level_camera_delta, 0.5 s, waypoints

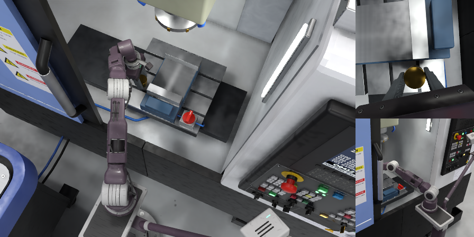R -106 1371 716, 17 99 -4, -26 0 -96, 49. Camera 1447, 4 93 36, 100 -4 0

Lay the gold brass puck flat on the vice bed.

R526435509500461500490
